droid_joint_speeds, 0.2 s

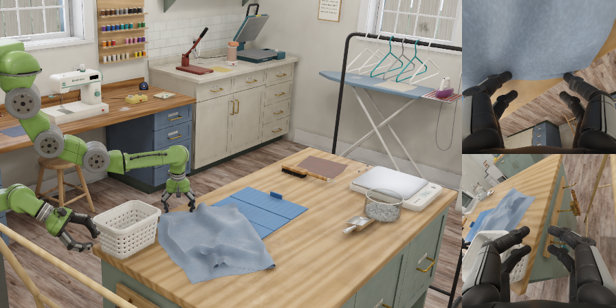R joints -51 -46 83 58 -5 -44 155, 444 180 1034, 66 53 -53, 28 -83 -48, 28, tips 19 -22 146, 18 22 147, -18 22 147, -18 -22 147. L joints 59 25 27 41 23 -107 20, 324 695 920, -13 16 -98, -71 -70 -3, 82, tips 19 47 147, 18 -52 146, -18 -46 146, -18 45 147. Torso joints 829. Camera 1706 -711 1924, -58 73 -36, 77 64 5

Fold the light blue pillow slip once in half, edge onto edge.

[0.00, -0.01, 0.00, 0.01, 0.00, 0.00, 0.00, 0.78, 0.000, 0.000, 0.000, 0.000, 0.000, 0.000, 0.000, 0.000, 0.000, 0.000, 0.000, 0.000, 0.00, 0.08, -0.05, -0.07, -0.03, 0.04, 0.09, 0.50, 0.000, -0.039, 0.002, 0.000, 0.089, -0.001, 0.000, 0.060, -0.005, 0.000, -0.055, -0.005, 0.000]
